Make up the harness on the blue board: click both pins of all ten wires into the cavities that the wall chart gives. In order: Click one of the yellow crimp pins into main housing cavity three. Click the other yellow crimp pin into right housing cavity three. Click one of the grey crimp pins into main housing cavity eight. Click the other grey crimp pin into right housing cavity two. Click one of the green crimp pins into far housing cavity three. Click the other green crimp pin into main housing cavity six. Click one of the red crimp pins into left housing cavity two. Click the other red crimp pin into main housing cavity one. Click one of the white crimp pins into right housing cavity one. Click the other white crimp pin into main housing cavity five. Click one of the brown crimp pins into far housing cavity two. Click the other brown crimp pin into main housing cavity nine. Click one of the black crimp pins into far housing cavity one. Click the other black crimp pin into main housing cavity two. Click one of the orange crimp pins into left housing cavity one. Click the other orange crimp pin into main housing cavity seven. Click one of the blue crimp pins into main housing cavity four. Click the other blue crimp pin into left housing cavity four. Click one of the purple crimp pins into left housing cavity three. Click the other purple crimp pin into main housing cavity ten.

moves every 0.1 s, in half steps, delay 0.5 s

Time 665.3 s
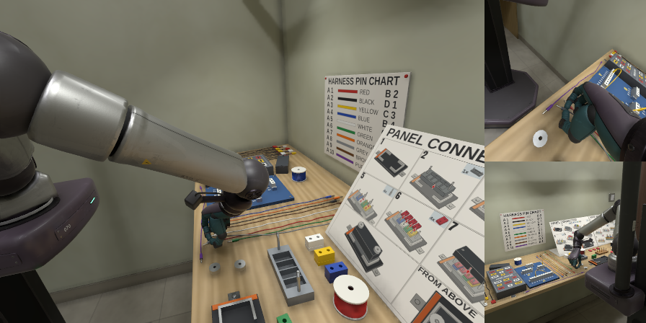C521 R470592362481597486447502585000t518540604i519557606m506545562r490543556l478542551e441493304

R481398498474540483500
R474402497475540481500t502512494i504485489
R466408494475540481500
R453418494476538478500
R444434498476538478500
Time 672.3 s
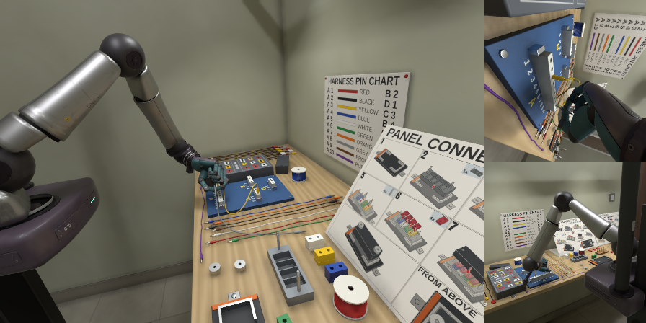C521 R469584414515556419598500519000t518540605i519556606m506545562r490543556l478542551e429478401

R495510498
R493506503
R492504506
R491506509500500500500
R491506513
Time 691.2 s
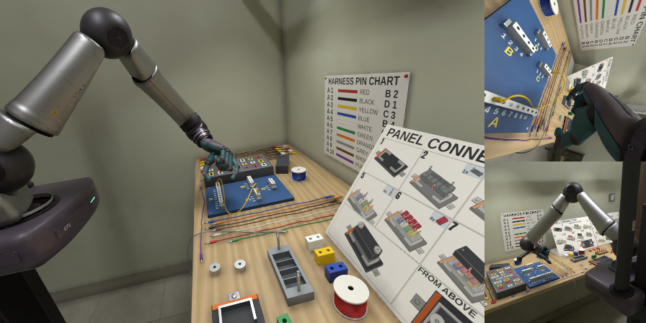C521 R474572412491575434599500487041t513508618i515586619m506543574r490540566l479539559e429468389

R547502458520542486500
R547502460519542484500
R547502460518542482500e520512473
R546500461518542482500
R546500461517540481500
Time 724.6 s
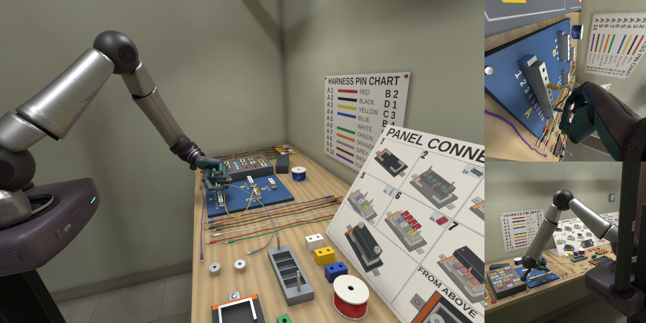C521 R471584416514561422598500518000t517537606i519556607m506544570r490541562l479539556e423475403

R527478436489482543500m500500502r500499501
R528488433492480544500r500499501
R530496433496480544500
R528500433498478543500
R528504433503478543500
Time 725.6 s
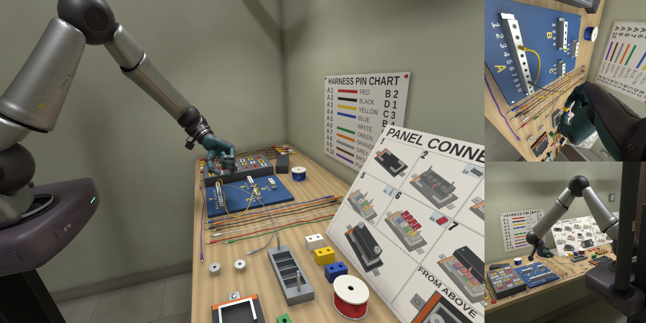C521 R478568405504558419586540533005t517533606i518562608m506543574r490540566l479539560e425461381

R525504441517472536500
R524506442519472535500
R524506442521472534500
R524504442523472534500
R522504443524472533500
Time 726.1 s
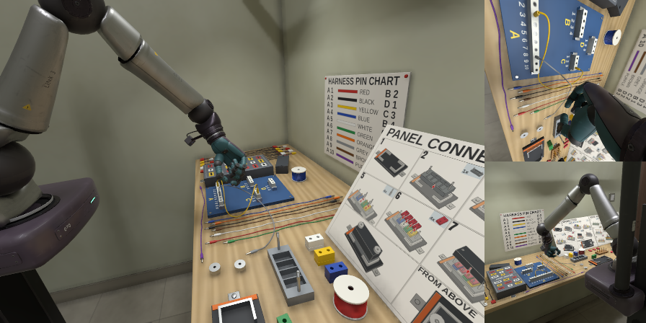C521 R483569393501561421566559547005t517533606i518561608m506543574r490540566l479539560e429459365

R521508446525472530500
R520512449529472528500e524548402
R521516450531472527500e527558403
R520520453533472527500e526566406
R517524457532474525500e526572415
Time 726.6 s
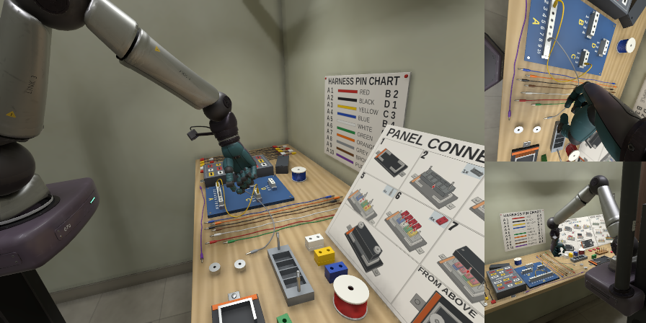C521 R489571381498571430535566566005t517533606i518561608m506543574r490540566l479539560e434461348

R514530460533474524500e525578422
R513534463535476523500
R511536468537476522500
R510538471538476520500
R508540474538478520500
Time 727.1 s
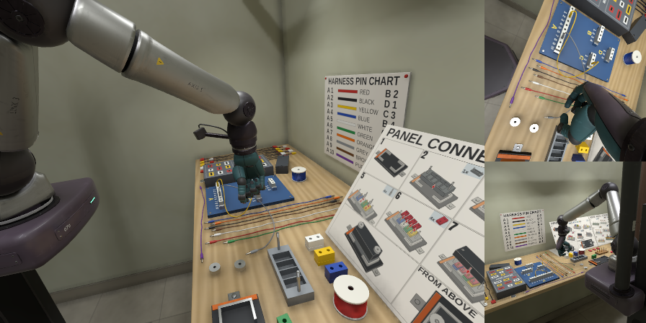C521 R493574371495583445507555583005t517533606i518561608m506543574r490540566l479539560e439471328

R509542476539478517500
R507544477539480517500
R510548473538482515500
R507544477530488512500
hold
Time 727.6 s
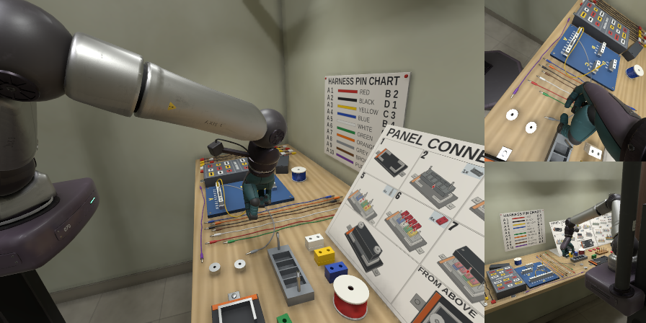C521 R496581365489592464485535593005t517533606i518561608m506543574r490540566l479539560e443488314

hold
R499502498502498499500
hold
hold
hold
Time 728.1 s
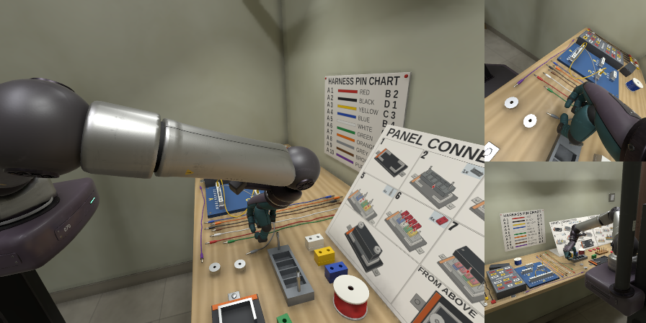C521 R498591360480597490468503595005t517533606i518561608m506543574r490540566l479539560e447507306

hold
hold
R499498503
R497498504
hold
hold
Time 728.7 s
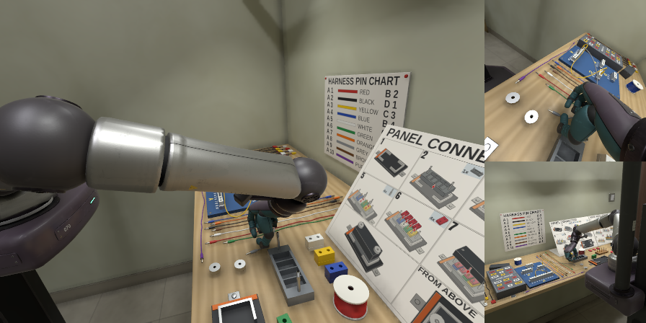C521 R498593360479598493466500594005t517533606i518561608m506543574r490540566l479539560e447509306

hold
R493506499500492500500
R487514500500482500500
R482522500500476500500
R480524500500474500500
R484528499500482500500
R490530498
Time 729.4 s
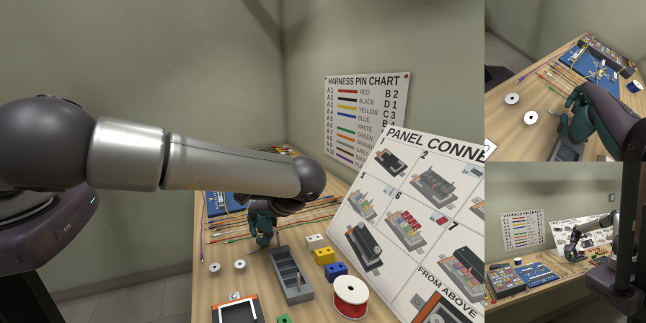C521 R498593360479598493466500594005t517533606i518561608m506543574r490540566l479539560e447509306

R495528498500496500500
R498522501
R498516501
R500512500
hold
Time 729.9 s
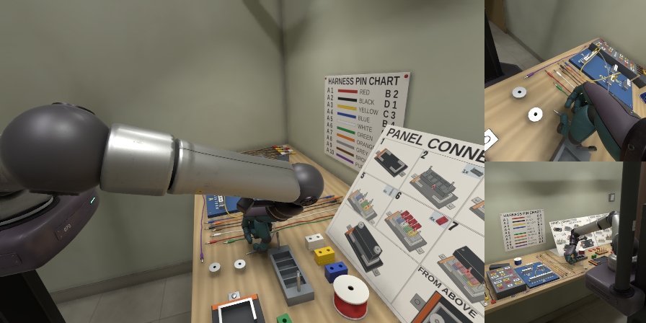C521 R495598360480598490453500588005t517533606i518561608m506543574r490540566l479539560e449512308

hold
R498508501t499504501i500496501
hold
hold
Rt500502501i501496501
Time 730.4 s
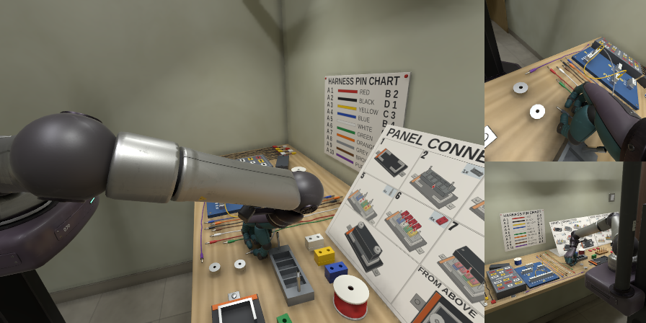C521 R495601360480598490452500588004t518533606i518561607m506543574r490540566l479539560e450514309

Ri501496501
Rt500497501i501496501
Rt499498500i499500500
Rt500502499i500498499m500500499r500500499l500500499
Rm500500498r500500498l500500498
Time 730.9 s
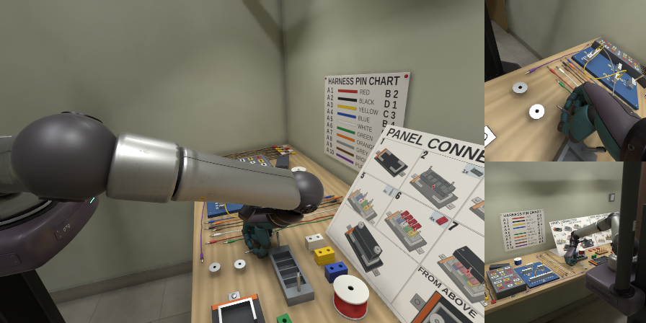C521 R495601360481598490452500588000t518536606i518558607m506543574r490540566l479539560e450514309

Rt500503500i500498500
Rm500500498r500500498l501500498
R497508499
R497504499
R497496499
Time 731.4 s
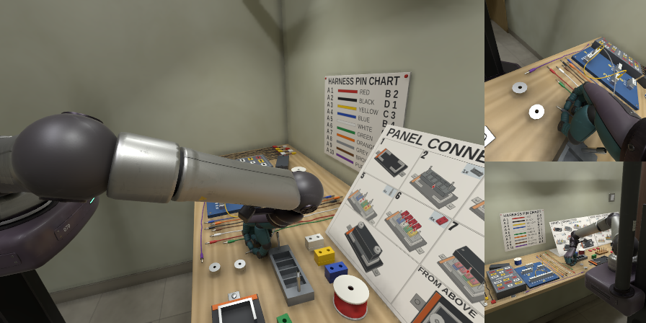C521 R495601360481598490452500588000t518536605i519555606m506543574r490540565l479539559e450514309

R497488499
R497480499e495494494
R497470499t500503499i500497499m500500499
R497464499i501496499r500501499l500501499
R497468499t500504498i501495498m500500498r499501498l500501498
Rt500505498m500500497r500501497
Rt501507497i501494497m500500497l500500498
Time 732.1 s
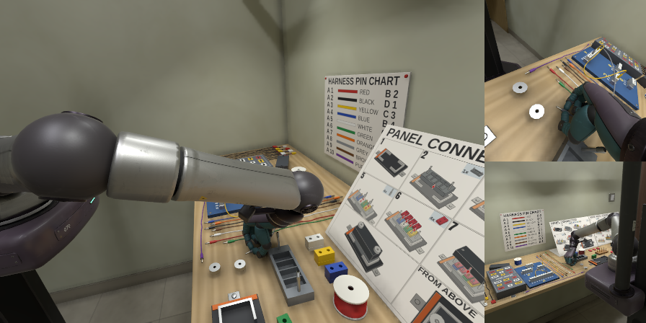C521 R495601360480598490452500588000t518537605i519555607m506544571r490540563l479539557e450514309

Rm500500497r500501497l500500498
Rt501508496i501493496m500500497l500501498
Rt501509496i502492495r499501498l500501498
R500494500498502501500m500501498r500501498l500501498
R500468504492510497500
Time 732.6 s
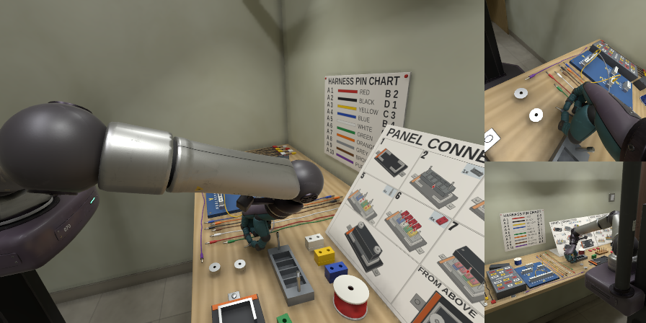C521 R495595360481598490452500588000t518537606i519554608m507544569r490541561l479540556e449511308

R501440511486520493500
R500420513481530489500m500501498r500501499l500501499
R500418513479536488500
R500420513476538487500
R501424515475540485500
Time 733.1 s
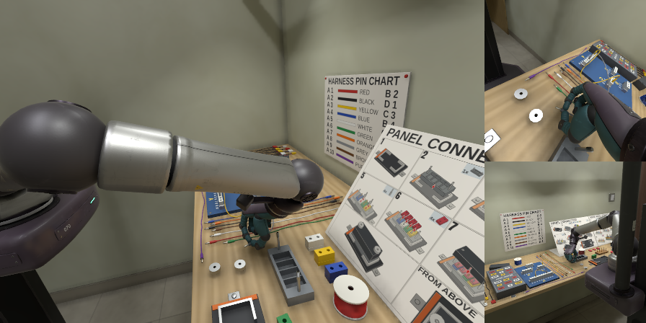C521 R495595360480597489452500588000t518538606i521554608m507544565r490542558l478541553e449511308

R501428521476540483500
R503434530476538483500e469418528
R504446542476538483500
R505458553478538482500
R507474561477538480500
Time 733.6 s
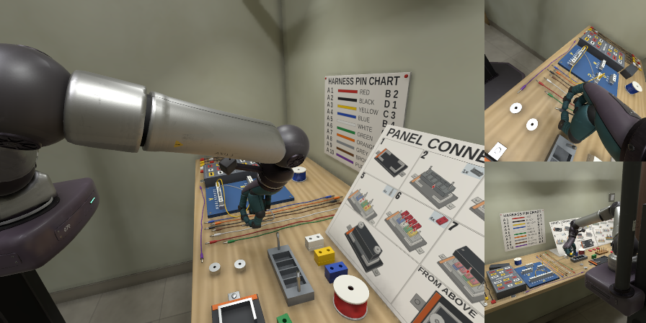C521 R496581362484597480471514595000t518538606i522554608m507545563r490543556l478542551e444495308

R506482564478538477500
R507490565478536477500t502508495i498491494
R506492564479536475500t503509495i499490494
R506494564479536475500i500490494
R506494564481536474500i502491495
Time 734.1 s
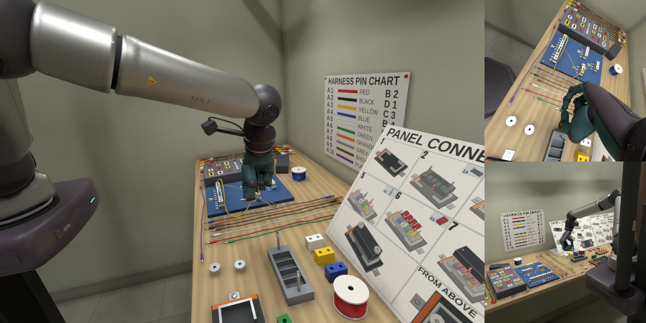C521 R497568368488594468500533594000t518538606i522554608m507545563r490543556l478542551e438478314

R505494562480534472500t502511493i502490493
R506494559482534471500t503513492i503488492
R506494559481534469500t502515491i502486491
R505494557481534469500t503516490i502484489
R505494557482532467500t503518488i504483488e485492600
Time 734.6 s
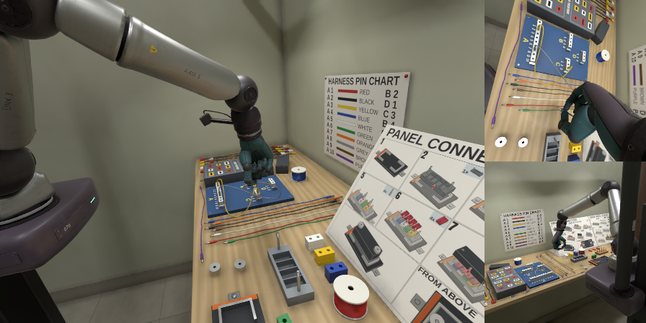C521 R499566381493589455531545584000t518538606i519554608m507545563r490543556l478542551e435466331

R504494556482530467500e485500595
R506494555483530464500e487506595
R505496553483530464500
R505500553482528462500
R504504551482526462500
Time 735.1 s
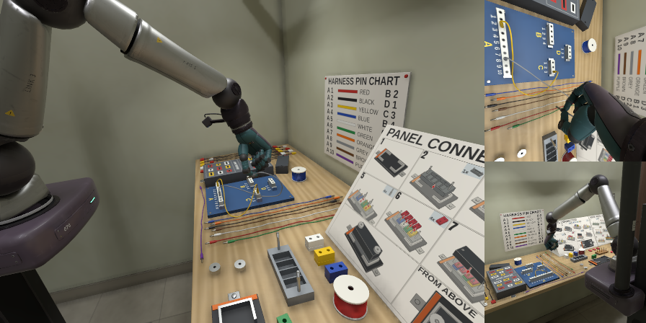C521 R500565393497583445559546566000t519538607i519554608m507545563r490543556l478542551e432460353

R503514547484526461500t502517489i503485490
R502522541484524461500t503518487i504484488
R500532533483524459500t502517489i503485490r499500499
R500540524483522459500t503518487i504484488
R499548516483520459500
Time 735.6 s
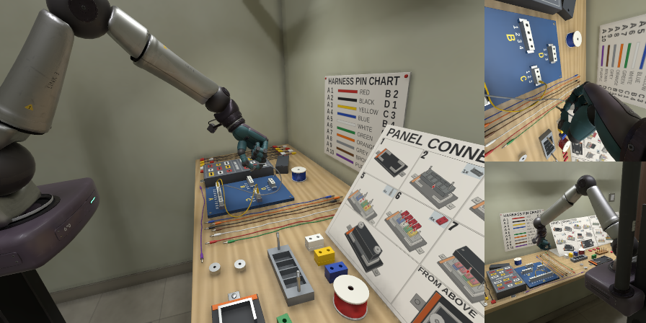C521 R502564404503575434582536545000t519538607i519554608m507545563r490543556l478542551e429461372

R499556512486516462500t502517489i503485490
R499564507490510474500t502514491i503487492
R501568506t502510494i502491495m500500499l500500499e515564541
R499550503t501509495i501492496e517544521
R498528501
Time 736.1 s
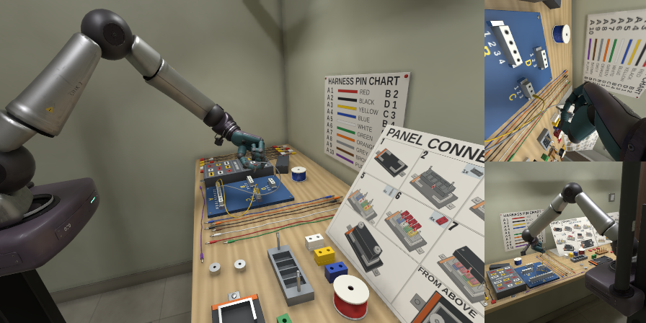C521 R503569412510565425595515526000t519538607i519554608m507545563r490543556l478542551e429470392

Ri501492495m500500501l501500500
hold
hold
hold
hold
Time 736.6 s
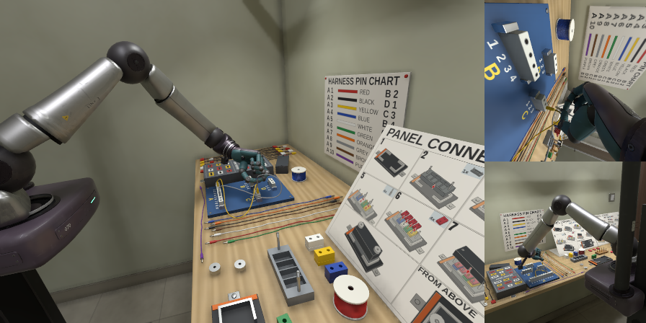C521 R504581414515557420598500518000t519538607i520554608m507545562r489543555l478542550e430483404

hold
R500498496
hold
hold
R498506496
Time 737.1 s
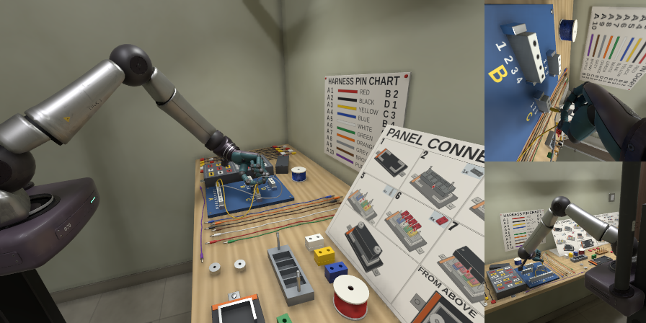C521 R503583414515557420598500518000t519538607i520554608m507545563r489543555l478542550e431484404

R498512496
R497518499
R497516499
R495516503t501511494i502489494
R493514503500500500500t502513493i502487493
R491512504t503514492i503486491
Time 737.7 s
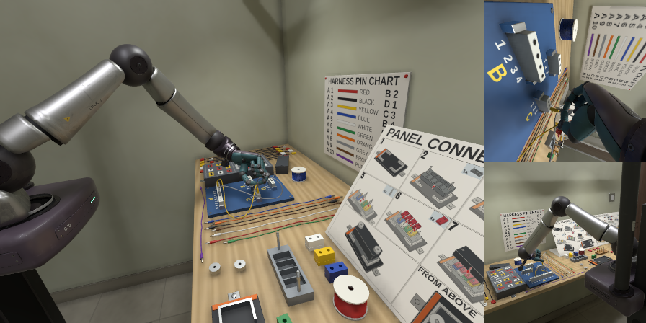C521 R503583414515557420598500518000t519538607i520554608m507545563r489543555l478542550e431484404

R493504503t503513492i503487491
R495500503t502509495i502491494m500500499
hold
hold
R497498499
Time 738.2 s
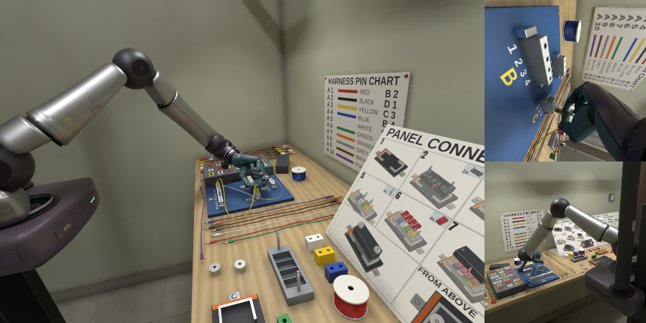C521 R503586415515558420598500518000t517538606i519554609m507545563r489543555l478542550e431486405

hold
hold
R499498498
R501498497
hold
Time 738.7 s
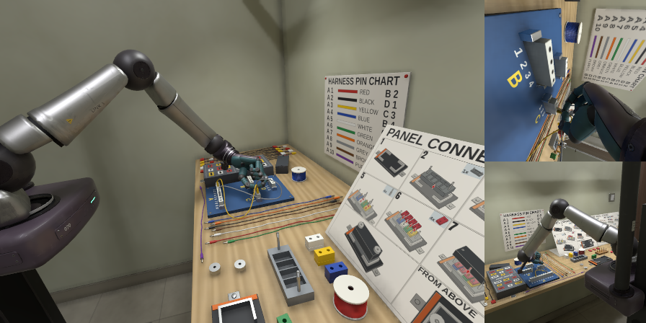C521 R502586416515557419598500518000t517538606i519554609m507545562r489543555l478542550e431487406

R500500500
hold
R496502502
hold
R495502503
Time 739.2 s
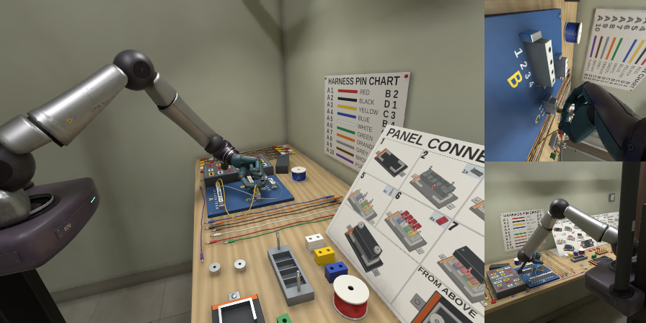C521 R502586416515557419598500518000t517538606i519554609m507545562r489543555l478542550e431487406

Rt502511494i502489493m500500501
Rt502513493i502488492
Rt503514491i503486490
Rt503516490i503484489
Rt503517489i503482487
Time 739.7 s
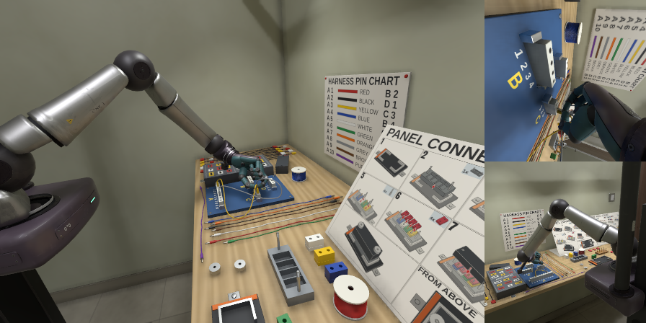C521 R503587416515557419598500518000t517538606i519554609m507545562r489543555l478542550e431487406

Rt504518488i504482486
hold
hold
hold
R497498504
